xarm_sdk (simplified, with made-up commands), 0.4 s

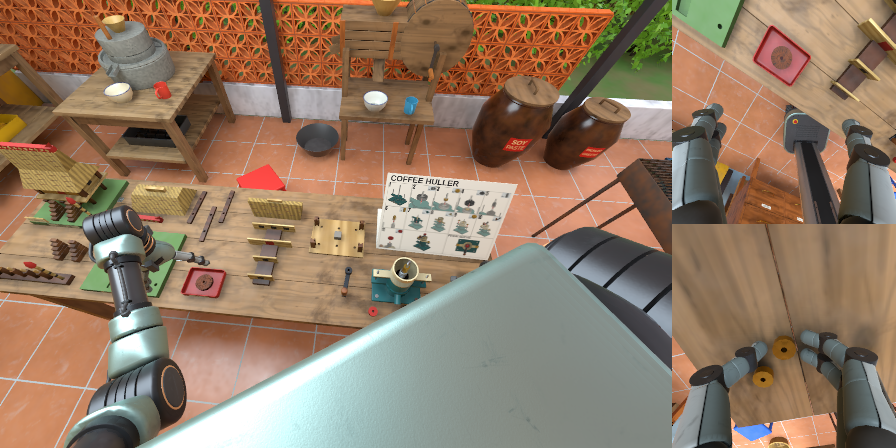R 169 -541 777, 0 0 -100, 73 -68 0, 36, tips 0 -27 145, 12 26 146, -12 26 146. L 545 236 1011, 0 0 -100, 0 -100 0, 126, tips 0 75 145, 12 -74 147, -12 -74 147. Base. Head -26 57. Camera 115 -32 1680, 48 -23 -84, -44 -90 0
right.set_servo_cartesian([168.7, -540.6, 776.6, 179.9, 0.0, 46.8])
right.set_gripper_position(245)
right.move_thumb(0.0, -27.5, 145.4)
right.move_index(11.5, 26.1, 146.3)
right.move_middle(-11.5, 26.0, 146.4)
left.set_servo_cartesian([544.7, 236.3, 1011.3, -179.9, 0.1, 0.0])
left.set_gripper_position(850)
left.move_thumb(0.0, 75.1, 145.4)
left.move_index(11.5, -74.1, 146.5)
left.move_middle(-11.5, -74.1, 146.5)
base.move(0.0, 0.0, 0.0)
head.move(-25.9, 57.4)

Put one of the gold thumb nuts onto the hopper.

right.set_servo_cartesian([168.9, -540.7, 776.4, 179.9, 0.0, 46.8])
right.set_gripper_position(14)
right.move_thumb(0.0, -13.2, 144.6)
right.move_index(11.5, 13.2, 146.4)
right.move_middle(-11.5, 12.7, 146.4)
left.set_servo_cartesian([544.9, 236.1, 1011.3, -179.9, 0.1, 0.0])
